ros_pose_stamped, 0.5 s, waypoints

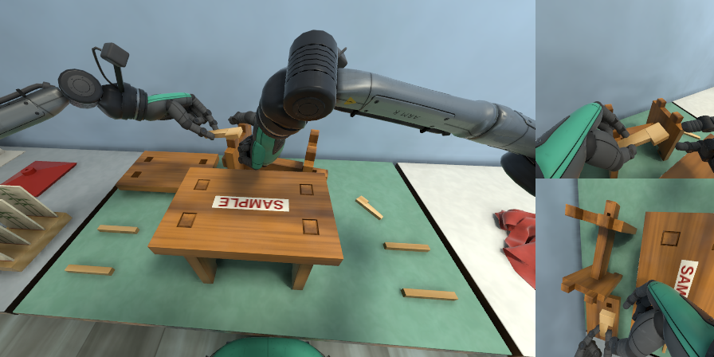R 465 53 1121, 64 72 -27, -2 -33 -94, 32, tips 15 14 125, 15 79 126, 7 43 74, -10 40 66, -21 39 60. L 522 133 1096, -12 -69 -72, -96 27 -10, 4, tips 18 -34 125, 16 -60 125, 6 -45 63, -10 -43 56, -22 -42 51. Base. Head 0 39. Camera 127 0 1330, 71 0 -70, 0 -100 0
right_pose: {position: {x: 0.4652, y: 0.0535, z: 1.1206}, orientation: {x: -0.768, y: 0.208, z: -0.273, w: 0.540}}
right_gripper: {position: 0.0321}
right_thumb: {thumb_x: 0.0154, thumb_y: 0.0141, thumb_z: 0.1246}
right_index: {index_x: 0.0148, index_y: 0.0791, index_z: 0.1259}
right_middle: {middle_x: 0.0065, middle_y: 0.0433, middle_z: 0.0738}
right_ring: {ring_x: -0.0096, ring_y: 0.0400, ring_z: 0.0660}
right_little: {little_x: -0.0214, little_y: 0.0387, little_z: 0.0597}
left_pose: {position: {x: 0.5219, y: 0.1329, z: 1.0960}, orientation: {x: 0.543, y: -0.750, z: 0.263, w: 0.270}}
left_gripper: {position: 0.0036}
left_thumb: {thumb_x: 0.0176, thumb_y: -0.0341, thumb_z: 0.1246}
left_index: {index_x: 0.0155, index_y: -0.0605, index_z: 0.1251}
left_middle: {middle_x: 0.0064, middle_y: -0.0449, middle_z: 0.0626}
left_ring: {ring_x: -0.0101, ring_y: -0.0429, ring_z: 0.0556}
left_little: {little_x: -0.0219, little_y: -0.0418, little_z: 0.0507}
base: {forward: 0.0000, left: 0.0000, turn_left: 0.000}
head: {pan: 0.000, tilt: 0.682}

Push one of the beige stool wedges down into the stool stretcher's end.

right_pose: {position: {x: 0.4966, y: 0.0669, z: 1.1080}, orientation: {x: -0.753, y: 0.175, z: -0.242, w: 0.586}}
right_gripper: {position: 0.0315}
right_thumb: {thumb_x: 0.0157, thumb_y: 0.0144, thumb_z: 0.1241}
right_middle: {middle_x: 0.0066, middle_y: 0.0435, middle_z: 0.0730}
right_ring: {ring_x: -0.0097, ring_y: 0.0400, ring_z: 0.0660}
right_little: {little_x: -0.0212, little_y: 0.0386, little_z: 0.0597}
left_pose: {position: {x: 0.5220, y: 0.1328, z: 1.0961}, orientation: {x: 0.543, y: -0.750, z: 0.263, w: 0.270}}
left_gripper: {position: 0.0000}
left_thumb: {thumb_x: 0.0173, thumb_y: -0.0430, thumb_z: 0.1218}
left_index: {index_x: 0.0166, index_y: -0.0522, index_z: 0.1224}
left_middle: {middle_x: 0.0063, middle_y: -0.0447, middle_z: 0.0633}
left_ring: {ring_x: -0.0104, ring_y: -0.0433, ring_z: 0.0560}
left_little: {little_x: -0.0213, little_y: -0.0413, little_z: 0.0512}
base: {forward: -0.0001, left: 0.0000, turn_left: 0.000}
